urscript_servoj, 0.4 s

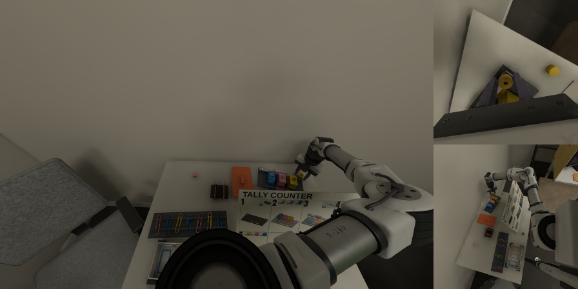R joints 74 97 -120 70 -72 65 43, 683 -431 40, -1 -1 -100, -80 -60 1, 36. Torso joints 678. Base. Camera 251 2 692, 71 2 -71, 2 -100 0
servoj([1.2976, 1.6983, -2.0971, 1.2245, -1.2537, 1.1406, 0.7454])
rq_move(171)
set_torso([0.678])
set_base([0.000, 0.000, 0.0000])

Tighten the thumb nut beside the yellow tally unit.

servoj([1.3032, 1.7054, -2.0928, 1.2330, -1.2517, 1.1405, 0.7462])
rq_move(158)
